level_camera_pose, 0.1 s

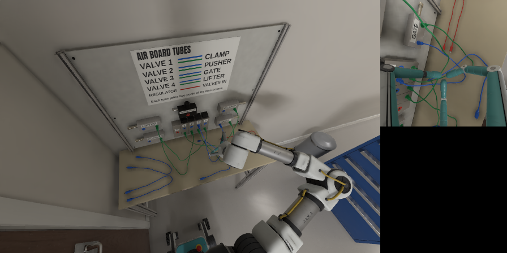R 174 719 389, 2 81 59, -4 59 -81, 12, tips 0 -12 167, 11 6 167, -11 6 167. Base. Head -16 53. Camera 865, 0 80 59, 100 0 0
R543680347502581559496559419012t500500500i500500500m500500500 B500500500 E500500

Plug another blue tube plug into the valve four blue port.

R549686345509588546484547413012
